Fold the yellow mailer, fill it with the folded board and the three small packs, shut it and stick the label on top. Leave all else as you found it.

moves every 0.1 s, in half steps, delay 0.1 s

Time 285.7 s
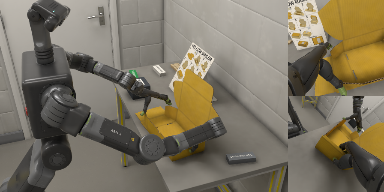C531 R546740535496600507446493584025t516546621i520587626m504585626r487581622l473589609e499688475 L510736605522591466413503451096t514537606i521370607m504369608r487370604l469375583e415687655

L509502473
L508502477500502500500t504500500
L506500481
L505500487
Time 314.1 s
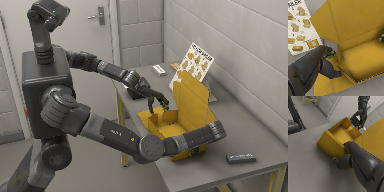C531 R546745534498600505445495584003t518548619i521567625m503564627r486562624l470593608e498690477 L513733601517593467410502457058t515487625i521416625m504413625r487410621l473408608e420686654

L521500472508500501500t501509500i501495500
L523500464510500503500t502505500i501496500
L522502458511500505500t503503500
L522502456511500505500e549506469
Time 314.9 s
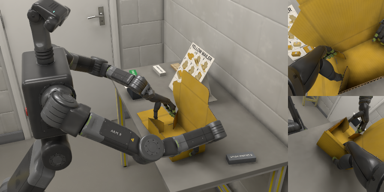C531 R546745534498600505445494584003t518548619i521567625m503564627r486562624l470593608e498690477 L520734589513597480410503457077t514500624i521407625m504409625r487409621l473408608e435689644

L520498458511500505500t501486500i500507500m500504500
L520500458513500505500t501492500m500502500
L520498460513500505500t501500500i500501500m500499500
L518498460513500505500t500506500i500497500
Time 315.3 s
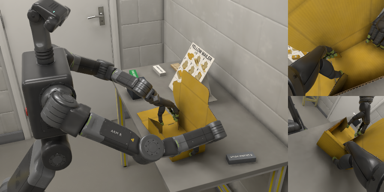C531 R546745534497600505445494584003t518548619i521567625m503564627r486562624l470593608e498690477 L524734581509599487409503458058t515486624i521414626m504413625r487409621l473408608e444690636

L517496462512500503500t500507500m500497500e538492460
L515494462510502501500t500506500i500500499m500501500r500504500l500502501
L511492465510504501500t500506500i500497500m500497500r500499500l499499500
L509490467508504499500t500505500
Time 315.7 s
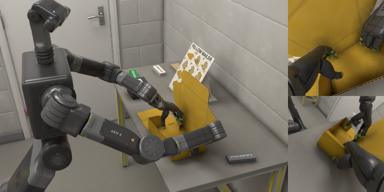C531 R546745534497600505445494584003t518548619i521567625m503564627r486562624l470593608e498690477 L527733573507600495409504459066t515493625i521412625m504411625r487410621l473408608e452689627

L506490475506504499500l500498499
L504494484504502500500
hold
Rm500497500 L502498498
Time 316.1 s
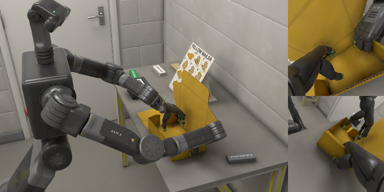C531 R546745534497600505445494584003t518548619i521567625m503564627r486562624l470593608e498690477 L528731568507600499408506461074t515498625i521409626m504408625r487408621l473409609e456688622

hold
hold
hold
hold
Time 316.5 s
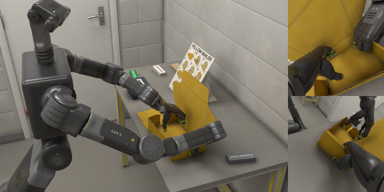C531 R546745534497600505445494584003t518548619i521567625m503564626r486562624l470593608e498690477 L529731568507600500408507461074t515498625i521409626m504408625r487408621l473410609e456688622

hold
L498500502
L498500504
hold
hold
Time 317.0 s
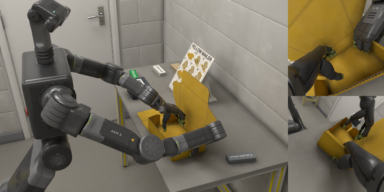C531 R546745534497600505445494584003t518548619i521567625m503565626r486562624l470593608e498690477 L528731568507600500408507461074t515498625i521409626m504408625r487408621l473410609e456688622

hold
L498496496502502498500t500497500i500503500m500504500r500504500l499503500
L493492493t500492500i500508500m500509500r500510500l499504500
L488486483503504494500t500489500i500511500m500511500r500511500l499503500
L483480473503504492500t500497500i500501500m500501500r500505500l499500499
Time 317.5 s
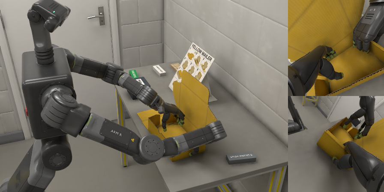C531 R546745534497600505445494584003t518548619i521567625m503565626r486562624l470593608e498690477 L528730567509600501408508462063t515492625i521415626m504415625r487415621l473416611e456688622

L478476460507506489500t501485498i500507499m500504499r500503500l499501498
L475474452509506489500t500498500i500503500m500503500r500502500l499496498e516494476
L477476448509506487500t500497500i500503500m500503500l500499498
L481480446507508485500t500504500m500501500l500501499
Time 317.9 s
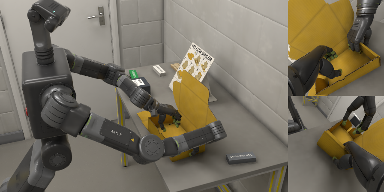C531 R546745534497600505445494584003t518548619i521567625m503565626r486562624l470593608e498690477 L524725559516599505407517467048t515483624i521421625m504420625r487420621l472416610e458688619

L481488444507508485500l500502500
L482490439505508485500
L484492435505508485500e516504454
L486494435505506485500
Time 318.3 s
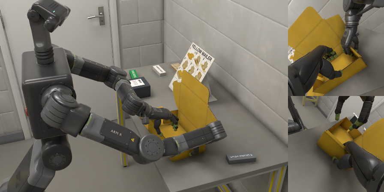C531 R546745534497600505445494584003t518548619i521567625m503565626r486562624l470593608e498690477 L520723547527596508408528472050t515486624i521421625m504420625r487420622l472418609e460689612

L495498442505506485500
L503504447503504490500
L510514457501502494500
L513520465500502496500
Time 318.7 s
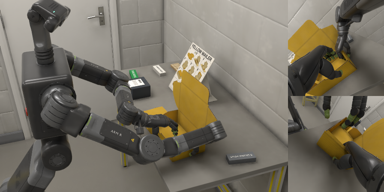C531 R546745534497600505445494584003t518548619i521567625m503565626r486562624l470593608e498690477 L520723535535593510410537477050t515486624i521421625m504420625r487420622l472418609e463690602

L512518477e504502476
L509512487500500498500
hold
hold
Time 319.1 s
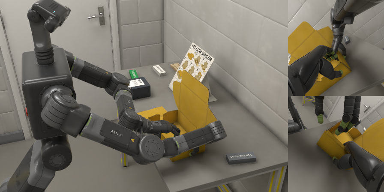C531 R546745534497600505445494584003t518548619i521567625m503565626r486562624l470593608e498690477 L522726530537592510410538477050t515486624i521421625m504420625r487420622l472418609e463691597

hold
L500500502
L502504502
L502506502
L500508502
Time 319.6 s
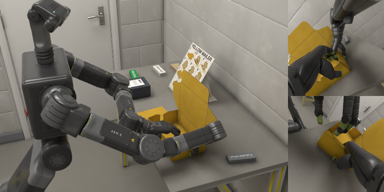C531 R546745534497600505445494584003t518548619i521567625m503565626r486562624l470593608e498690477 L522727530537592510410538477050t515486624i521421625m504420625r487420622l472418609e463691596

L500508502
L500506502
L500504502
hold
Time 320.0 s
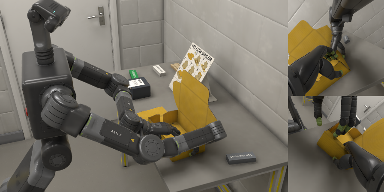C531 R546745534497600505445494584003t518548619i521567625m503565626r486562624l470593608e498690477 L522728530537592510410538477050t515486624i521421625m504420625r487420622l472418609e463692596

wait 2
L500502502
L500508504
L498512504
L499516506
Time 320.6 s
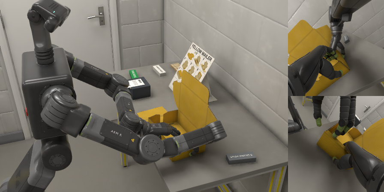C531 R546745534497600505445494584003t518548619i521567625m503565626r486562624l470593608e498690477 L522729530537592510411538477051t515486624i521421625m504420625r487420622l472418609e463692596

L501520508
L501524508
L501528510
L503530510i500503500
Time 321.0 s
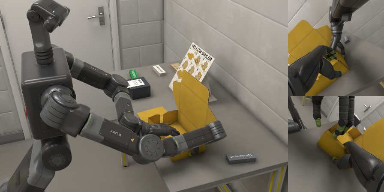C531 R546745533498600505446494584003t518548619i521567625m503565626r486562624l470593608e498690477 L522729530539592509411540477052t515486624i521418625m504420625r487420622l472418609e462693596

R500518498 L503530510i501505500
L505530512i501506500
R500520498 L505532512i501508501
hold
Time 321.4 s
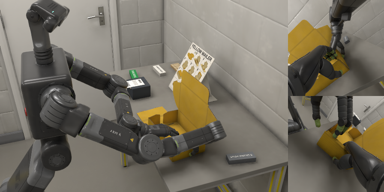C531 R546745533498600505446495584003t518548619i521567625m503565626r486562624l470593608e498690477 L521730530541591509412542477053t515486624i521416624m504420625r487420622l472418609e462694597

L505534512i500509501
L505534512i500510501
Li500511501
Li500512501
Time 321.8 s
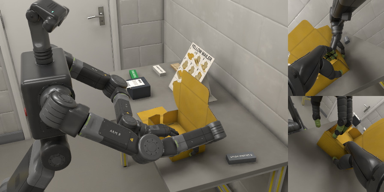C531 R546745533498600505446495584003t518548619i521567625m503565626r486562624l470593608e498690477 L521730530542590509412543478053t515486624i521416625m504420625r487420622l472418609e461694597

Li500513500
Li500513500
Li500514499
Rm500498500 Lt500504500i500510500m500496500r500496500l500496500
L505522510
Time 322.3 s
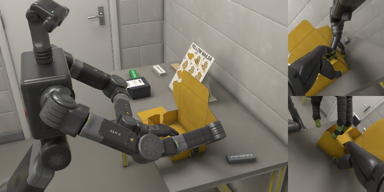C531 R546745533498600505446494584003t518548619i521568625m503565626r486562624l470593608e498690477 L521730530542590509413543477052t515486624i521418626m504420625r487420622l472418609e461694597

L503508510
R500518498 L501482508
L493456509
L482444506i500504499e513478507
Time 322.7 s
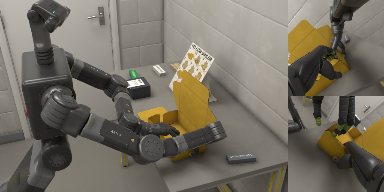C531 R546745533497600505445494584003t518548619i521568625m503565626r486562624l470593608e498690477 L521728531538592510411540477054t515490624i521425626m504417625r487416621l472414609e462693597

R498516498 L473450509500498500500i500493500
L458468524502496496500i500491500
R500514500 L444484545503494492500i500493500
L430494569505494491500e479510556
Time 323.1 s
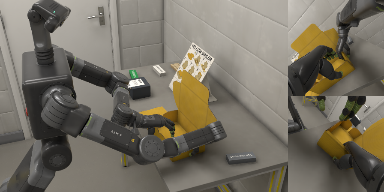C531 R546745533497600505445494584003t518549619i521568625m503565626r486562624l470593608e498690477 L515719534539591511412541476057t515490624i521419626m504416625r487416621l472414609e463691600

R498512500 L424496586505494489500
R498510500 L428498589505494489500i500499500e471504573
R498508500 L436502584503494490500
L443510580505496489500
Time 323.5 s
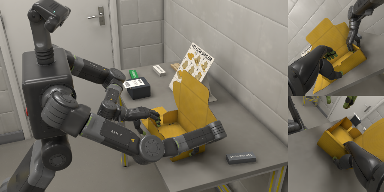C531 R546745533497600505445495584003t518548619i521568625m503565626r486562624l470593608e498690477 L500719550546588515416548474058t515490624i521417625m504416625r487416621l472414609e458693613

R498506500 L447520579505498487500
R498504500 L451530579505500485500e423528574
L455536579505500485500e395544574
R498502500 L457542580505500487500e376546574
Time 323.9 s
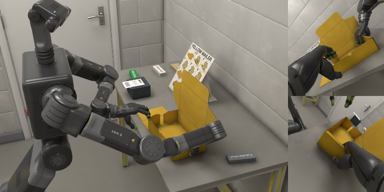C531 R546745534497600504446495584003t518548619i521568625m503565626r486563624l470593608e498690477 L491723566553583518421556475058t515490624i521417625m504416625r487416621l472414609e447695627

L458544582505500487500e370532571
L462542582505500485500e380510568
R498500498 L466540584505500485500
L470538585503500488500
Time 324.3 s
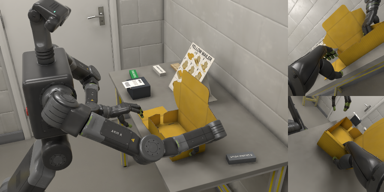C531 R546745534497600504446495584003t518548619i521568625m503565626r486563624l470593608e498690477 L483731582560577521427564477058t515490624i521417625m504416625r487416621l472414609e423701641

R500498498 L470536587503502492500
L470534585501502492500e441452552
R500496500 L472534581501502492500
L477530573501500494500
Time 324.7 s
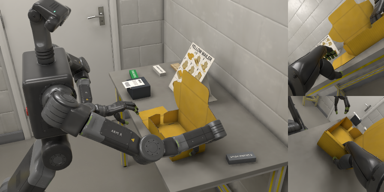C531 R546745534497600504446496584003t518548619i521568625m503566626r486563624l470593608e498690477 L477738599566572521431569478058t515490624i521417625m504416625r487416621l472414609e408694652

L482524562502500496500
L486516542502500496500
R500498498 L491510527
L495504513
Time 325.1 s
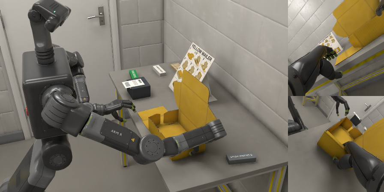C531 R546745534497600503446496584003t518548619i521568625m503566626r486563624l470593608e498690477 L474743610568570522433572480058t515490624i521417625m504416625r487416621l472414609e400687657

hold
hold
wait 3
L500498496
hold
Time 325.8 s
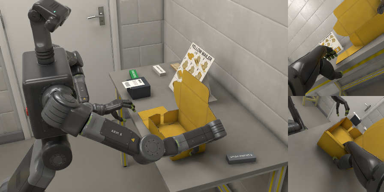C531 R546745534497600503446496584003t518548619i521568625m503566626r486563624l470593608e498690477 L474743612568570522433572479058t515490624i521417625m504416625r487416621l472414609e399687658

L498498496
hold
hold
L500498498
B496500500
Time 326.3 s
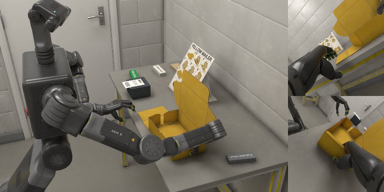C531 R546745534497600503446496584003t518548619i521568625m503566626r486563624l470593608e498690477 L474743611568570522433572479058t515490624i521417625m504416625r487416621l472414609e399687658

B484500500
B471500500
B465500500
B470500500
